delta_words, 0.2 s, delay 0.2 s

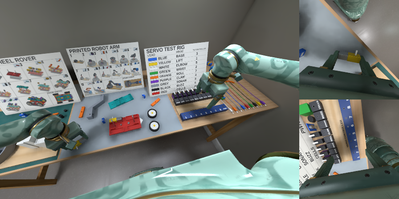R 272 392 320, 0 100 0, 23 0 -97, 97. L -347 511 138, 0 100 0, -71 0 -70, 63. Base. Camera 534, 0 78 62, 100 0 0

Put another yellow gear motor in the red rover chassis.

R right 0 L right 10 up 71 away 3 cw 1 close 9 B500500500
